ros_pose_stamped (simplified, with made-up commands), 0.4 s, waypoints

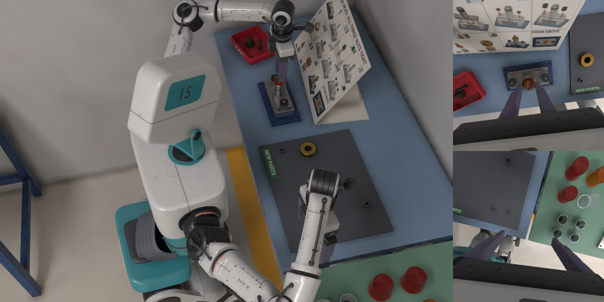R 320 -299 173, 0 0 -100, 0 -100 0, 128. L 475 313 136, 0 0 -100, -12 -99 0, 36. Base. Camera -43 -844 1425, 15 57 -81, 95 -32 -4
right_pose: {position: {x: 0.3200, y: -0.2994, z: 0.1728}, orientation: {x: 1.000, y: 0.000, z: 0.000, w: 0.000}}
right_gripper: {position: 0.1280}
left_pose: {position: {x: 0.4746, y: 0.3128, z: 0.1363}, orientation: {x: 0.998, y: -0.059, z: 0.001, w: 0.002}}
left_gripper: {position: 0.0358}
base: {forward: 0.0000, left: 0.0000, turn_left: 0.000}

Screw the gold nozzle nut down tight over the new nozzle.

right_pose: {position: {x: 0.3195, y: -0.2995, z: 0.1727}, orientation: {x: 1.000, y: 0.000, z: 0.000, w: 0.000}}
left_pose: {position: {x: 0.4761, y: 0.2455, z: 0.1609}, orientation: {x: 0.998, y: -0.059, z: 0.001, w: 0.001}}
left_gripper: {position: 0.0598}
base: {forward: -0.0001, left: 0.0000, turn_left: 0.000}
